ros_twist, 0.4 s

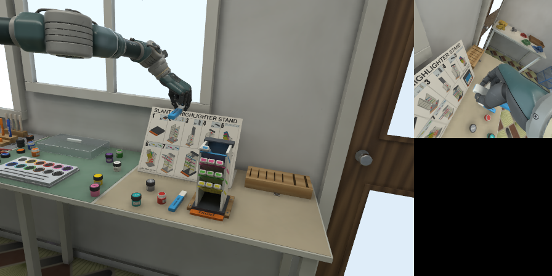R 513 -653 322, 27 1 -96, 4 -100 0, 11, tips 18 28 124, 17 62 126, 7 45 63, -10 43 56, -22 42 51. Base. Camera -438 -960 542, 93 19 -32, 23 -97 8

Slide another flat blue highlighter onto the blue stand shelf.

twist: {linear: {x: -0.001, y: -0.001, z: 0.000}, angular: {x: 0.00, y: 0.00, z: 0.00}}
gripper: {position: 0.000}
thumb: {thumb_x: 0.000, thumb_y: 0.000, thumb_z: 0.000}
index: {index_x: 0.000, index_y: 0.000, index_z: 0.000}
middle: {middle_x: 0.000, middle_y: 0.000, middle_z: 0.000}
ring: {ring_x: 0.000, ring_y: 0.000, ring_z: 0.000}
little: {little_x: 0.000, little_y: 0.000, little_z: 0.000}
cmd_vel: {linear: {x: -0.016, y: -0.074}, angular: {z: 0.000}}
